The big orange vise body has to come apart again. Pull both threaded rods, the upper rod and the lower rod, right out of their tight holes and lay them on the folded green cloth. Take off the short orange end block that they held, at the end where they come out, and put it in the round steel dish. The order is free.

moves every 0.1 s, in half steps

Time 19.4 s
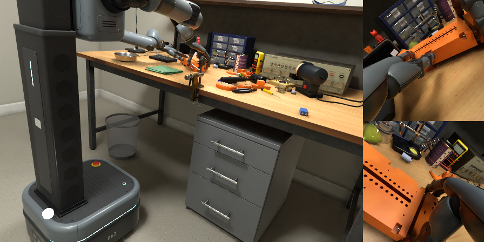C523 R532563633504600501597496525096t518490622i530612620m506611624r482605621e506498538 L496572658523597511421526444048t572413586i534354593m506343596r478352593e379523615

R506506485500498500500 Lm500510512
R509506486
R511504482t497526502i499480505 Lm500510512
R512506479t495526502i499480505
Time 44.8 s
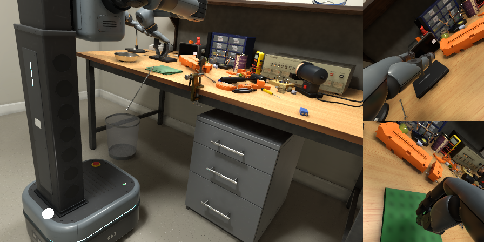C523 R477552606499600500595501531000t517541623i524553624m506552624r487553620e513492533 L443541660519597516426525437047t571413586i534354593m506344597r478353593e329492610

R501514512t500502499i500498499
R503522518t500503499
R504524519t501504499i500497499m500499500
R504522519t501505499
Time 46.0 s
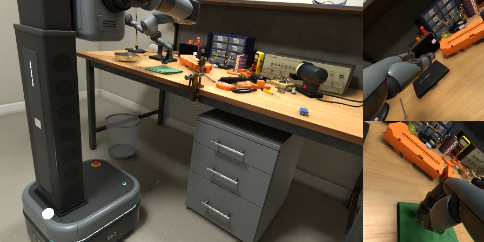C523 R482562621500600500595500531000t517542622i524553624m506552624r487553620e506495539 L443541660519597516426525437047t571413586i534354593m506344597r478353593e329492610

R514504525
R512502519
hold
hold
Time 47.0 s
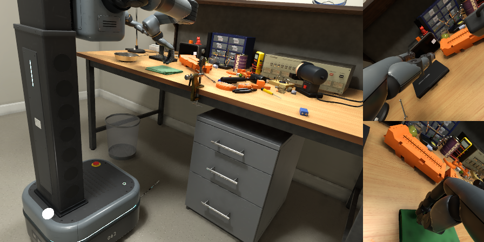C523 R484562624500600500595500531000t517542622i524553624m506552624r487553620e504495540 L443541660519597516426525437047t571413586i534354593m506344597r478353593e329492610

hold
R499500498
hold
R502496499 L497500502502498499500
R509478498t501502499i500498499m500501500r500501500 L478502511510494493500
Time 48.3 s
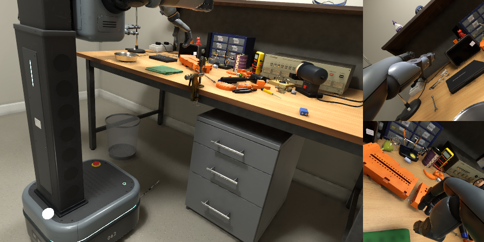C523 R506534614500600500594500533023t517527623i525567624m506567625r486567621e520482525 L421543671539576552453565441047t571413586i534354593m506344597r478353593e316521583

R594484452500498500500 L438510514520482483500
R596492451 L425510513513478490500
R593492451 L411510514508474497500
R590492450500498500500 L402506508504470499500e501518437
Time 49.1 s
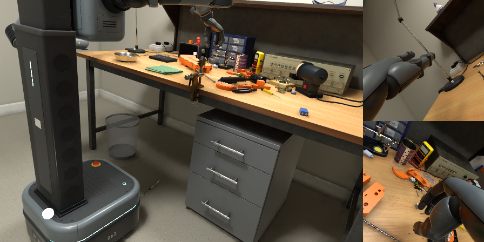C523 R546530591500600500593500535024t517527623i525567624m506567625r486567621e532479493 L382545675520566573483575437047t571413586i534354593m506344597r478353593e320540551

R583494434 L396506495503468500500
R579494429500504500500 L396510490503468500500e519514448
R575498424500508500500 L398514484500468500500
R572500422499512498500 L402518476497472500500
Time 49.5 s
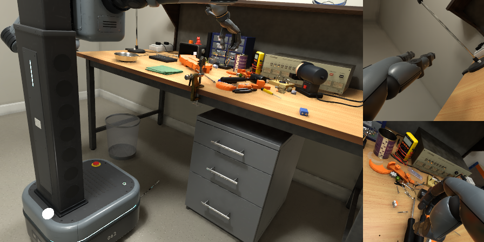C523 R563529576500600500594500533024t517527623i525567624m506567625r486567621e532477478 L359548673502565576498576435047t571413586i534354593m506344597r478353593e323542539

R568498420499514498500 L408522466493476500500
R564500415500514500500 L411530457487480500500e480470450
R562502412500512500500 L416534448483484498500
R556502411500512500500 L423538443480486497500
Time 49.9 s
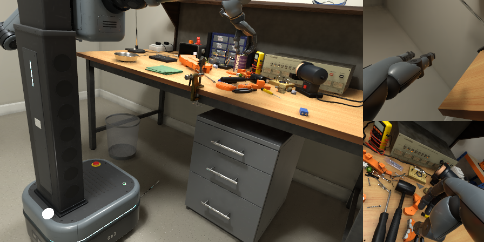C523 R577529557500600500597500524024t517527623i525567624m506567625r486567621e529474465 L339554664492571570509570429047t571413586i534354593m506344597r478353593e321537528

R553502411500512500500 L431544441479486498500
R555502409500514500500 L444560442478488497500
R551502407500514500500 L461574444476494498500e486466468
R546504404498512501500 L484586455473502497500e479468488
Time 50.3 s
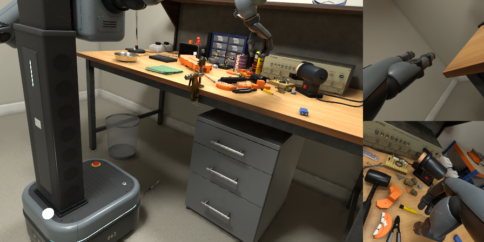C523 R589530538500600500599500514024t517527623i525567624m506567625r486567621e524470455 L327567651489582556516557420047t571413586i534354593m506344597r478353593e318529518

R542506402498512501500 L503594468472508496500e476474508
R536506401500514500500 L516596475474510495500e477484520
R528506400500514500500 L520588480476510495500e481490524
R521508397500516500500 L516568485480508497500e485494524
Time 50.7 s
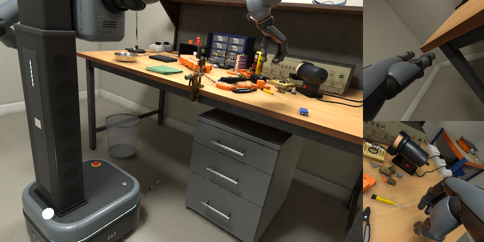C523 R597531516500600500600500504024t517527623i525567624m506567625r486567621e518465446 L329588645495592540512540409047t571413586i534354593m506344597r478353593e314526521

R515508396499520498500 L512544489487506500500e489496518
R508510394499522498500 L505524494494502499500e493498510
R503510393500522500500 Le498498504
R495510396500520500500
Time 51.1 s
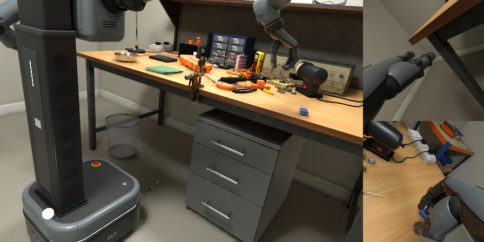C523 R599533493500600500599500489024t517527623i525567624m506567625r486567621e511459439 L331594643496594535510535407047t571413586i534354593m506344597r478353593e312526524

R490510396500520500500
R485510396498522501500
R480512396498522501500e462478479
R478512397500520500500
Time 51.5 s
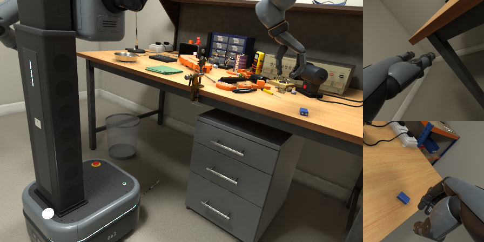C523 R596536470500600499596500473024t517527623i525567624m506567625r486567621e502453434 L331594643496594535510535407047t571413586i534354593m506344597r478353593e312526524

R479512398500520500500
R479512398500520500500
R481510407500520500500
R485508429498514501500
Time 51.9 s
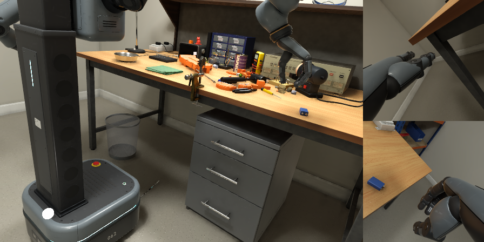C523 R591538448500600500591500459024t517527623i525567624m506567625r486567621e495448432 L331594643496594535510535407047t571413586i534354593m506344597r478353593e312526524

R490504453498510501500
R495502476
R498500491
R499500498500500500500
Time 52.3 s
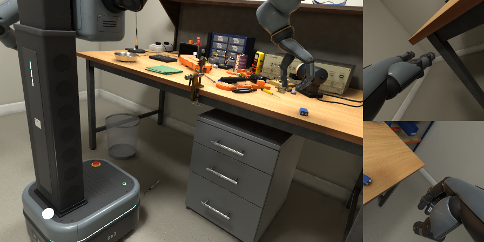C523 R590539442500600500589500455024t517527623i525567624m506567625r486567621e494448431 L331594643496594535510535407047t571413586i534354593m506344597r478353593e312526524

hold
hold
Lt504510506i499505506m500507508r500501502
Lt502539524i498515516m500544528r502521519
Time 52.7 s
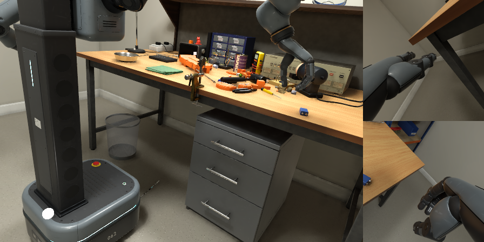C523 R590539442500600500589500455024t517527623i525567624m506567625r486567621e494447431 L331594643496594535510535407049t573418590i533357597m506349603r478354595e312526524

Lt480570536i497530525m500590516r507572525
Lt447584528i496531522m500598471r509599491
Lt447563512m500563455r506578453
Lt465534499i499513506r502534452
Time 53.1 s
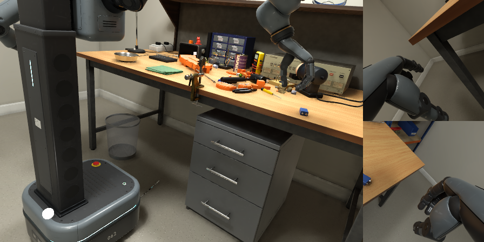C523 R590539442500600500589500455024t517527623i525567624m506567625r486567621e494448431 L331594643496594535510535407066t526505624i530390622m506455584r487458581e312526524

Lt485513497
Lm500501494r500500493
Lm500500495
R500502500 Lm500500496
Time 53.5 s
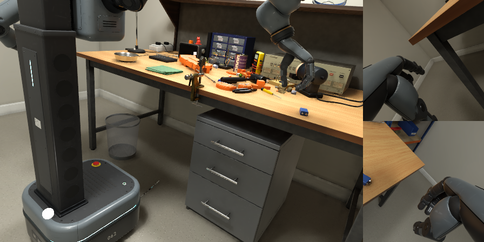C523 R590539442500600500589500455024t517527623i525567624m506567625r486567621e494448431 L331594643496594535510535407071t517513622i529394623m506456576r487460567e312526524

R500506500e498510497 L502506499e498506501
R500512500e498518497 L502514499e498514501
R500518500e499522498 L500520500e500520500
R501524502e500526500 L498524501e500526500
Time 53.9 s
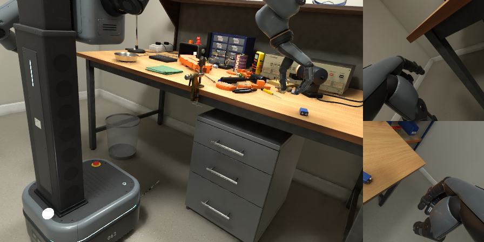C523 R590542442500600500589500455024t517527623i525567624m506567625r486567621e493451431 L331598643496594535510535407071t517513622i529394623m506456575r487460567e312528524

R501532502e500532500 L500530500e500532500
R500538500e500538500 L500536500e500538500
R500542500e500540500 L500542500e500542500
R500548500e503542500 L500548500e503548500
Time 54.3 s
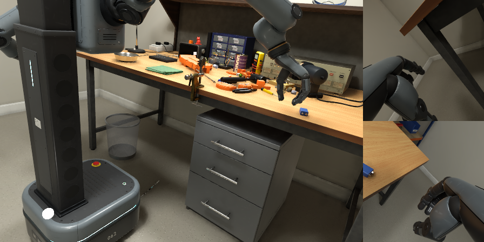C523 R590551442500600500589500455024t517527623i525567624m506567625r486567621e494459431 L331606643496594535510535407071t517513622i529394623m506456575r487460567e313536524

R500550500e503544500 L500552500e506550501
R500546500e502544499 L500548500e503546500
R500544500e500542500 L500544500e503544500
R500542500e500540500 L500540500e500542500
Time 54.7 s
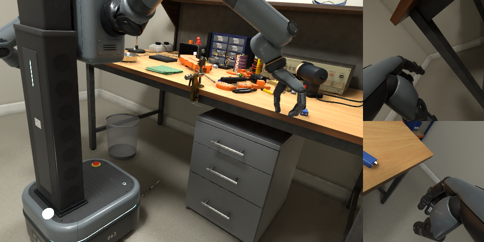C523 R590562442500600500589500455024t517527623i525567624m506567625r486567621e494468431 L331617643496594535510535407071t517513622i529394623m506456575r487460567e313547524

R500540500e500540500 L500540500e498540501
R500540500e500540500 L501540502e500540500
R500538500e500540500 L500540500e500540500
R500540500e500540500 L500540500e500540500
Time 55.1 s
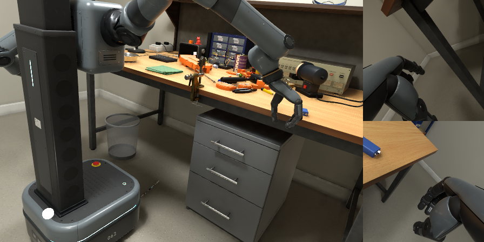C523 R590570442500600500589500455024t517527623i525567624m506567625r486567621e494477431 L331626643496594535510535407071t517513622i529394623m506456575r487460567e313556524

R500540500e500540500 L500538500e498540501
R500538500e497540500 L500538500e498538501
R500540500e500540500 L500540500e500540500
R498540501e500540500 L500542500e500542500
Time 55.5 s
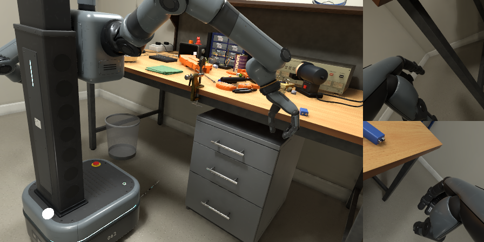C523 R590579442500600500589500455024t517527623i525567624m506567625r486567621e494486431 L331635643496594535510535407071t517513622i529394623m506456575r487460567e313564524

R500540500e500542500 L500540500e500542500
R500542500e500542500 L500542500e500542500
R500542500e500542500 L500542500e500542500
R500540500e500542500 L500540500e498540501
